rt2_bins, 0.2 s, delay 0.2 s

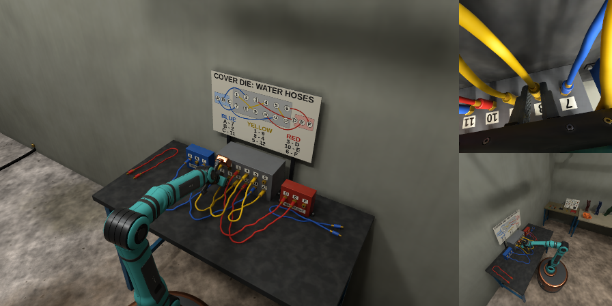R 650 -149 62, 68 -25 -69, 35 94 0, 16. Base. Camera -718 -495 1220, 80 19 -57, 22 -97 0

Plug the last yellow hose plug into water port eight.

0 132 126 128 128 128 128 255 128 128 128
